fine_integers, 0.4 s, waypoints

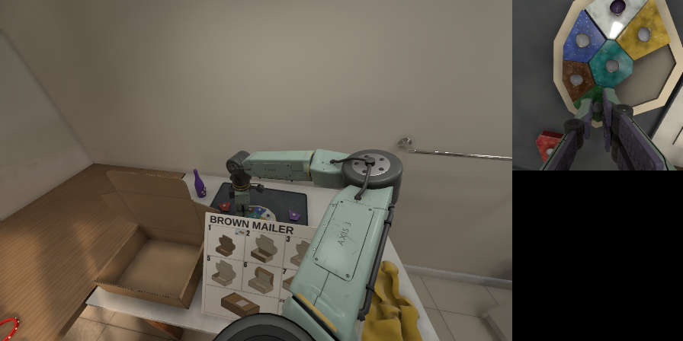R 694 113 790, 0 0 -100, -97 -23 0, 11. Base. Camera 242 9 1361, 79 8 -61, 11 -99 0
69409,11281,78952,-24638,19472,55,1103,0,0,0

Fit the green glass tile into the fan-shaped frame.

69409,11281,78552,-24633,19472,49,855,-13,-21,0
